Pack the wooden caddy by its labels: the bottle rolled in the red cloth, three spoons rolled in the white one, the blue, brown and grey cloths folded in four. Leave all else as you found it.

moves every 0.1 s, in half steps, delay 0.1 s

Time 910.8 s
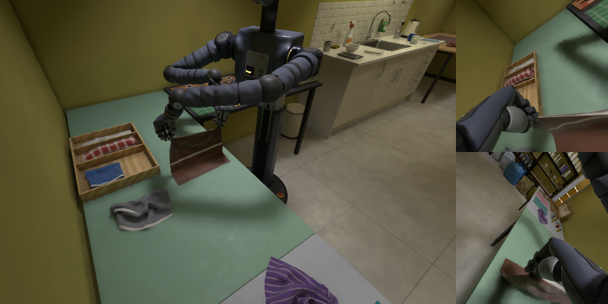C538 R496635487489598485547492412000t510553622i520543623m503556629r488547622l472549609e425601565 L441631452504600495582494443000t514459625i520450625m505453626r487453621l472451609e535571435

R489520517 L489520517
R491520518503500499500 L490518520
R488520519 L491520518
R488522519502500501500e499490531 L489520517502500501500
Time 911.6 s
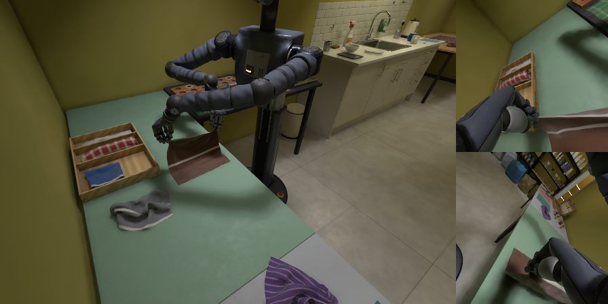C538 R490645496489598487547494412000t510553622i520543623m503556629r488547622l472549609e425599579 L435641461503600496582495443000t514459625i520450625m505453626r487453621l472451609e529577441

R489518517 L489520517501500503500
R490518515502500501500 L489518517
R493516514 L493516514
R494512511 L495512509
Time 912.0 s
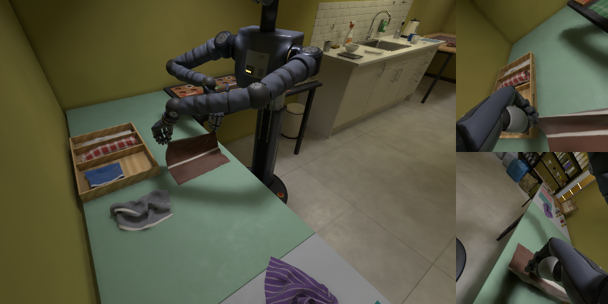C538 R488649500488599488547495412000t510553622i520543623m503556629r488547622l472549609e425598584 L433645464502600497582496443000t514459625i520450625m505453626r487453621l472451609e528581444

R496508507 L496508507
R498504504
hold
hold
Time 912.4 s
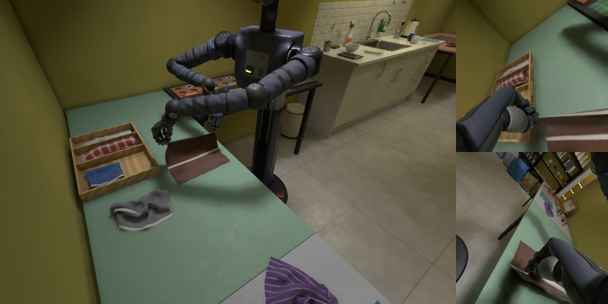C538 R487650501488599488547495412000t510553622i520543623m503556629r488547622l472549609e426598585 L433646465502600497582496443000t514459625i520450625m505453626r487453621l472451609e527582445

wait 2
R502500496502500501500 L501500498502498501500
R503502495505500503500 L503502495504492502500
R505504491507500504500 L506504489507488504500e518518487
R506504488509500505500 L507504486509486505500e524522483
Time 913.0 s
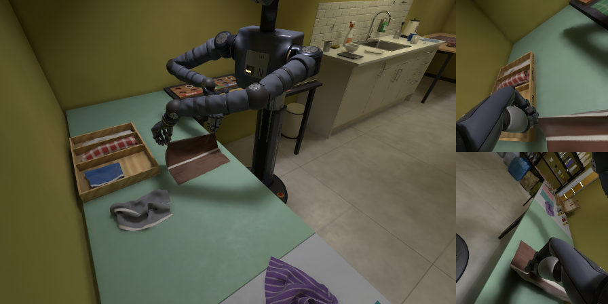C538 R487650500487599490547498412000t510553622i520543623m503556629r488547622l472549609e426599582 L433647465501600499584498446000t514459625i520450625m505453626r487453621l472451609e529583443

R507504486509500505500 L510506485509484505500
R507506486509500505500 L508506484509482505500
R506506488511502506500 L508508484509482505500
R507506486511502506500 L508508484509484505500
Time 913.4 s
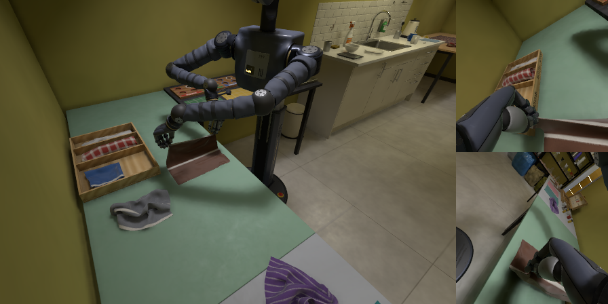C538 R489652497483599498546507412000t509553622i520543623m503556629r488547622l472549609e426602573 L435648461497600506591505459000t514459625i520450625m505453625r487453621l472451609e535586439

R508508484509500505500 L509508482509484505500
R508508484510500503500 L510510480509484505500
R508508484509500505500 L512512481509488505500
R508508484509500505500 L510510480507494504500
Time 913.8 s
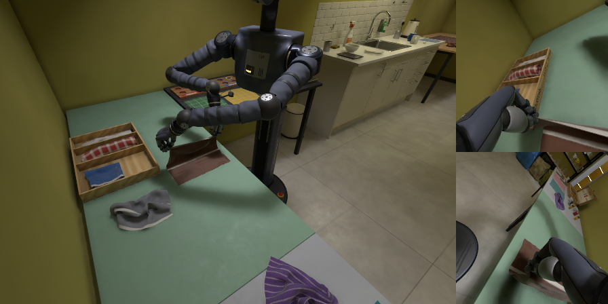C538 R490653494480598505546514412000t509553622i520543623m503556629r488547622l472549609e428605564 L437650458493599512595510469000t514459625i520450625m505453625r487453621l472451609e540589436

R509510482507500504500 L511512479507498504500
R510512480506500505500 L512514477509500505500
R511514479506500505500 L513514475508500506500
R511514479507500504500 L513516475506500505500
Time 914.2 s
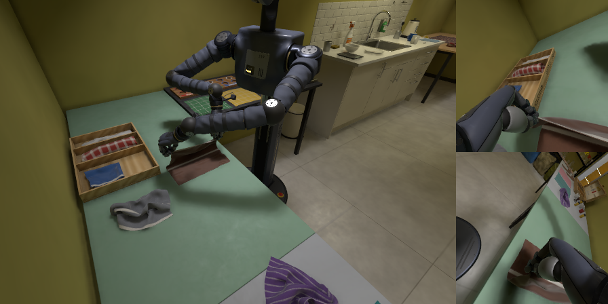C538 R492656490476597510545520413000t509553622i520543623m503556629r488547622l472549609e430607555 L439653453489598518595515471000t514459625i520450625m505453625r487453621l472451609e544594435

R511514479507500504500 L513518475507500504500
R509514478506500505500 L513518475507500504500
R509514478506500505500 L512518477507500504500
R510514480507500504500 L510518476506498505500
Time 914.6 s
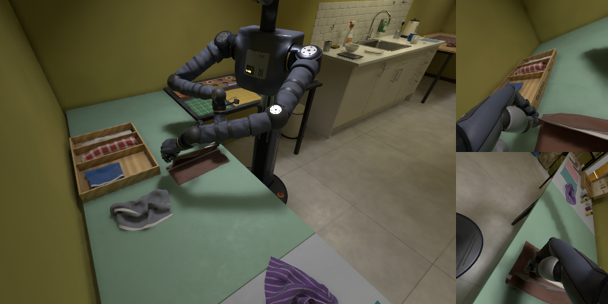C538 R494659485473595516544526414000t510553622i520543623m503556629r488547622l472549609e434609547 L442657448486596523594520472000t514459625i520450625m505453625r487453621l472451609e547599436

R510514480507500504500e513502466 L512518477506500505500
R509516482504500505500e512500468 L511518479505500503500
R509516482504500505500e514504473 L510518480505500503500
R509516482505500503500 L510520480505500503500
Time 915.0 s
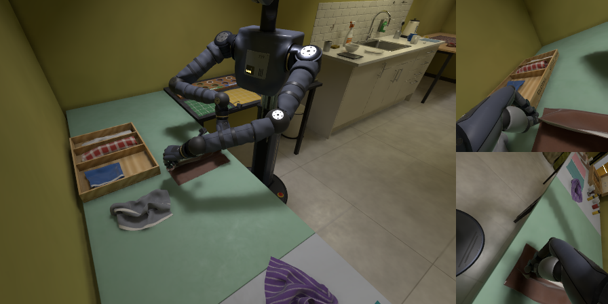C538 R496663481470593520543533416000t510553622i520543623m503556629r488547622l472549609e437610540 L444661442483595527593525474000t514459625i520450625m505453625r487453621l472451609e549603437

R509516482505500503500 L510520480505500503500
R509516482 L510520480505500503500
R509516482504500502500 L510522480505500503500
R508516484504500502500 L510520480
